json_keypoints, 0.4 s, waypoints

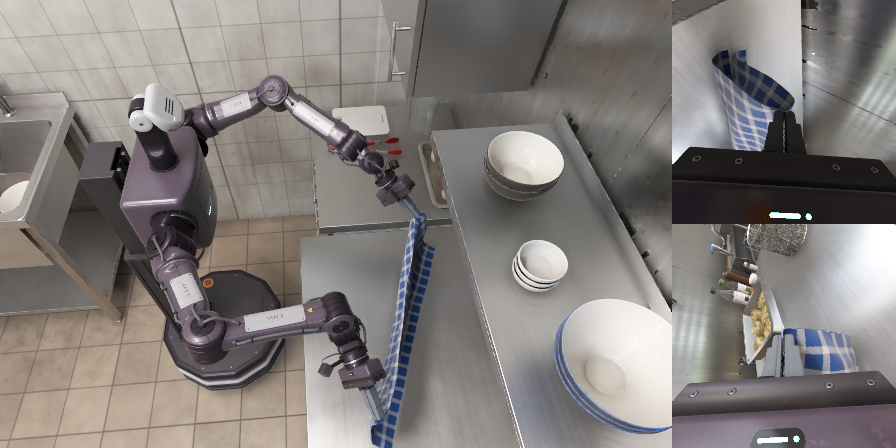R 564 -640 1035, 31 -84 -44, -58 20 -79, 2. L 754 -71 1036, 61 -50 -61, 61 -20 77, 2. Camera 463 -913 2172, 3 59 -81, 100 -8 -2
{"right": {"points": [526.7, -538.7, 1088.2, 570.3, -642.1, 1044.1, 557.4, -637.7, 1026.7]}, "left": {"points": [680.6, -11.1, 1109.3, 760.6, -73.6, 1044.3, 747.4, -69.2, 1027.5]}}

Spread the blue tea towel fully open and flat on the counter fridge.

{"right": {"points": [474.8, -520.7, 1044.2, 518.0, -623.5, 998.5, 506.0, -619.3, 982.4]}, "left": {"points": [640.7, 2.9, 1075.8, 711.0, -55.8, 997.5, 697.0, -51.1, 984.0]}}
